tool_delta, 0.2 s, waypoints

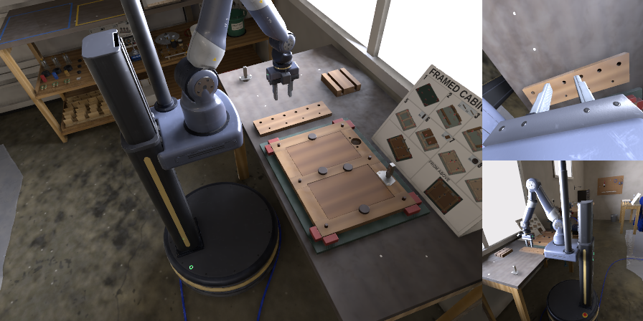R 84 752 1011, 0 100 0, 97 0 24, 46. Base. Camera 846, -8 74 67, 99 10 0

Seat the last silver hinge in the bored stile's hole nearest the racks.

R542478502500499494500 B500501500
